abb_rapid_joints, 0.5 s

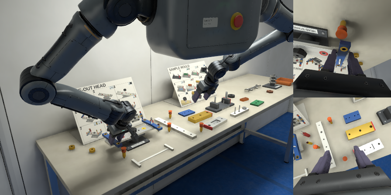R joints 4 76 -57 130 -8 -52 -92, 341 -305 195, 53 0 -85, 0 -100 0, 66. L joints 27 47 -96 109 20 -68 87, 338 193 79, 51 11 -85, -21 98 0, 34. Torso joints 669. Base. Camera -585 478 618, 85 -42 -33, -45 -89 -3
T_ROB_R: MoveAbsJ [3.8,76.0,-56.5,130.1,-7.7,-52.2,-91.6], vmax, fine, tool0;
T_ROB_R: g_MoveTo 65.7;
T_ROB_L: MoveAbsJ [27.5,46.9,-96.4,109.3,20.0,-67.9,87.0], vmax, fine, tool0;
T_ROB_L: g_MoveTo 34.1;
Set_torso [669.3];
Set_base [0.0,0.0,0.0];

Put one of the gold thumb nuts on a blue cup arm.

T_ROB_R: MoveAbsJ [3.8,76.0,-56.5,130.2,-7.8,-52.2,-91.5], vmax, fine, tool0;
T_ROB_L: MoveAbsJ [22.3,50.3,-84.1,114.6,5.3,-69.6,90.3], vmax, fine, tool0;
T_ROB_L: g_MoveTo 46.1;
Set_base [-0.1,0.1,0.0];
